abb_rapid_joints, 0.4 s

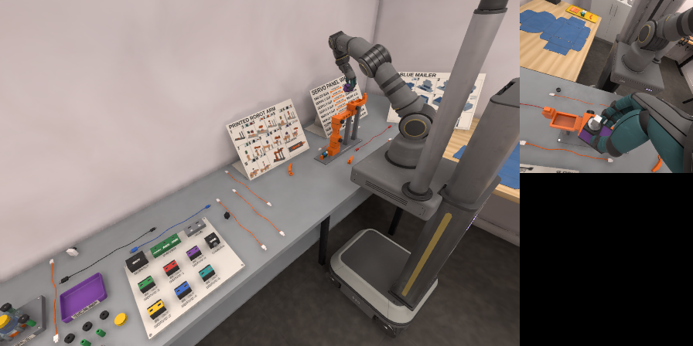R joints -18 40 -55 66 -164 -104 -3, 460 -158 339, 20 -37 -91, -88 34 -34, 19, tips 14 22 104, 20 54 105, 5 54 105. Torso joints 585. Base. Camera -243 883 785, 66 -42 -62, -61 -79 -11
MoveAbsJ [-17.9,40.4,-55.2,66.2,-163.7,-103.9,-3.4], vmax, fine, tool0;
g_MoveTo 19.2;
Set_thumb [13.6,22.1,104.2];
Set_index [20.4,54.1,105.2];
Set_middle [5.1,53.8,104.7];
Set_torso [584.6];
Set_base [0.0,0.0,0.0];

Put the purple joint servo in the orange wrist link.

MoveAbsJ [-16.0,52.2,-64.7,64.0,-164.7,-104.5,-28.5], vmax, fine, tool0;
g_MoveTo 4.6;
Set_thumb [15.4,41.3,98.1];
Set_index [18.3,44.5,102.2];
Set_middle [4.6,44.4,100.4];
Set_torso [585.7];
